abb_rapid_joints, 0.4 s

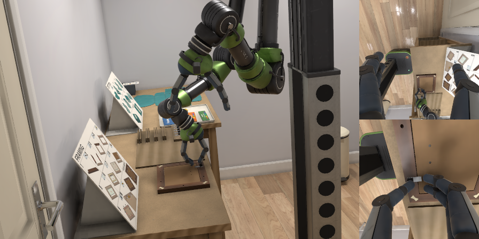R joints -33 10 63 22 -108 33, 355 7 846, -3 0 -100, 100 0 -3, 16, tips 0 -17 146, 12 16 147, -12 16 146. L joints 54 6 129 37 -108 137, 358 497 1192, 2 2 -100, 99 -14 2, 126, tips 0 75 145, 12 -74 147, -12 -74 147. Torso joints 828. Base. Camera 447 1669 1502, -3 -96 -28, -99 6 -11
T_ROB_R: MoveAbsJ [-32.7,9.8,62.6,22.4,-107.6,32.7], vmax, fine, tool0;
T_ROB_R: g_MoveTo 15.9;
T_ROB_R: Set_thumb [0.0,-17.2,145.7];
T_ROB_R: Set_index [11.5,16.1,146.6];
T_ROB_R: Set_middle [-11.5,15.6,146.3];
T_ROB_L: MoveAbsJ [54.3,5.8,129.0,37.1,-107.7,137.5], vmax, fine, tool0;
T_ROB_L: g_MoveTo 126.1;
T_ROB_L: Set_thumb [0.0,75.2,145.4];
T_ROB_L: Set_index [11.5,-74.1,146.5];
T_ROB_L: Set_middle [-11.5,-74.1,146.5];
Set_torso [827.6];
Set_base [0.0,0.0,0.0];

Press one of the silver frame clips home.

T_ROB_R: MoveAbsJ [-32.9,10.1,61.5,22.4,-106.8,32.5], vmax, fine, tool0;
T_ROB_R: g_MoveTo 16.0;
T_ROB_R: Set_thumb [0.0,-17.3,145.7];
T_ROB_R: Set_index [11.5,16.2,146.6];
T_ROB_R: Set_middle [-11.5,15.1,146.5];
Set_base [0.0,0.1,0.0];
